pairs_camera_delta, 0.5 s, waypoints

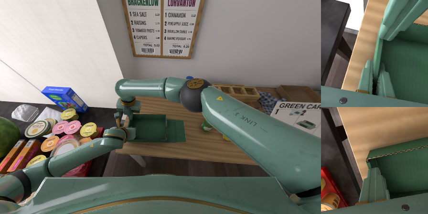R -168 56 602, -13 65 75, 99 12 6, 0. L -176 123 605, -1 1 100, 100 6 1, 8. Base. Head 0 54. Camera 588, 0 -58 -81

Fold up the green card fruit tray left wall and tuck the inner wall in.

R: position x=+4 y=-10 z=-16 rotation rx=+0.0 ry=+0.4 rz=-0.1 grip=+1 | L: position x=+0 y=+0 z=+0 rotation rx=-0.4 ry=+0.1 rz=+0.1 grip=+1 | base forward=-1 left=+0 turn_left=+0.0
